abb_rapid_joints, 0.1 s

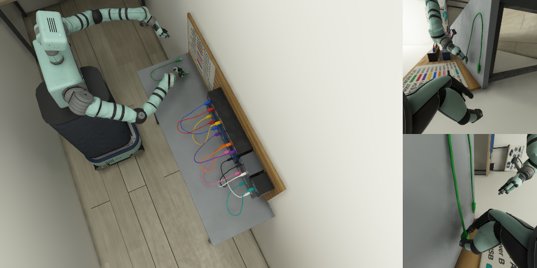R joints 51 31 -45 71 67 -38 -53, 653 -101 880, 70 -8 -71, 12 99 1, 3, tips 13 28 104, 13 51 105, 6 37 53. L joints 52 41 -34 73 94 -52 -74, 661 175 950, 71 -1 -71, 1 100 0, 16, tips 13 -20 104, 13 -60 105, 5 -37 63. Torso joints 283. Base. Camera 289 -1087 2576, 16 31 -94, 91 -42 2
T_ROB_R: MoveAbsJ [51.3,31.4,-45.2,71.1,66.8,-37.8,-53.4], vmax, fine, tool0;
T_ROB_R: g_MoveTo 3.1;
T_ROB_R: Set_thumb [12.8,28.2,104.2];
T_ROB_R: Set_index [13.4,50.7,105.2];
T_ROB_R: Set_middle [5.6,37.1,53.3];
T_ROB_L: MoveAbsJ [51.7,40.5,-34.5,72.9,94.2,-52.3,-73.9], vmax, fine, tool0;
T_ROB_L: g_MoveTo 16.0;
T_ROB_L: Set_thumb [12.7,-19.5,104.2];
T_ROB_L: Set_index [13.0,-59.6,105.4];
T_ROB_L: Set_middle [5.5,-36.5,62.5];
Set_torso [282.5];
Set_base [0.0,0.0,0.0];

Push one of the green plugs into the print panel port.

T_ROB_R: MoveAbsJ [50.7,32.5,-44.8,71.9,66.5,-38.0,-52.5], vmax, fine, tool0;
T_ROB_R: g_MoveTo 0.0;
T_ROB_R: Set_thumb [14.8,39.2,100.2];
T_ROB_R: Set_index [15.5,38.5,100.6];
T_ROB_R: Set_middle [5.6,37.6,52.4];
T_ROB_L: MoveAbsJ [51.8,40.5,-34.5,72.8,94.2,-52.3,-73.9], vmax, fine, tool0;
T_ROB_L: g_MoveTo 15.7;
T_ROB_L: Set_thumb [12.7,-19.3,104.2];
T_ROB_L: Set_index [13.0,-59.7,105.4];
T_ROB_L: Set_middle [5.0,-36.5,62.4];
